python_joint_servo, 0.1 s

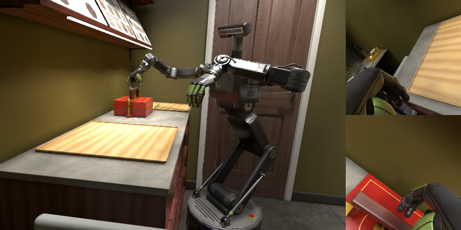R joints 77 63 -59 98 53 -93 60, 537 -408 1043, 0 0 -100, 83 -56 0, 38, tips 15 20 124, 24 73 125, 6 73 125, -10 40 65, -22 39 59. L joints 87 67 -76 123 49 -82 69, 503 294 1048, 20 5 -98, -95 -23 -21, 24, tips 15 -27 124, 21 -66 125, 4 -67 126, -12 -66 122, -27 -69 109. Torso joints 409. Base. Camera 1006 1049 1196, -46 -86 -22, -89 46 4
right.servo_j([1.336, 1.100, -1.023, 1.712, 0.922, -1.620, 1.046])
right.gripper.move(0.038)
right.move_thumb(0.015, 0.020, 0.124)
right.move_index(0.024, 0.073, 0.125)
right.move_middle(0.006, 0.073, 0.125)
right.move_ring(-0.010, 0.040, 0.065)
right.move_little(-0.022, 0.039, 0.059)
left.servo_j([1.521, 1.172, -1.329, 2.147, 0.863, -1.423, 1.202])
left.gripper.move(0.024)
left.move_thumb(0.015, -0.027, 0.124)
left.move_index(0.021, -0.066, 0.125)
left.move_middle(0.004, -0.067, 0.126)
left.move_ring(-0.012, -0.066, 0.122)
left.move_little(-0.027, -0.069, 0.109)
torso.move(0.409)
base.move(0.000, 0.000, 0.000)

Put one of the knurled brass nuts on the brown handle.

right.servo_j([1.354, 1.091, -1.015, 1.703, 0.927, -1.639, 1.034])
right.move_middle(0.007, 0.073, 0.125)
left.gripper.move(0.025)
left.move_middle(0.004, -0.066, 0.126)
left.move_ring(-0.012, -0.067, 0.122)
